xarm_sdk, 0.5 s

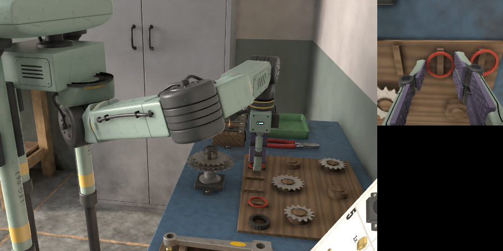R 603 205 26, 0 0 -100, -15 99 0, 41. Base. Camera 733 -738 459, -31 89 -34, 95 32 0
arm.set_servo_cartesian([603.1, 204.9, 25.6, 179.8, 0.0, -171.1])
arm.set_gripper_position(287)
base.move(0.0, 0.0, 0.0)

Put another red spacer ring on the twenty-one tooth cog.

arm.set_servo_cartesian([601.9, 204.5, 42.1, 179.8, 0.0, -171.1])
arm.set_gripper_position(251)
base.move(-0.1, -0.1, 0.0)
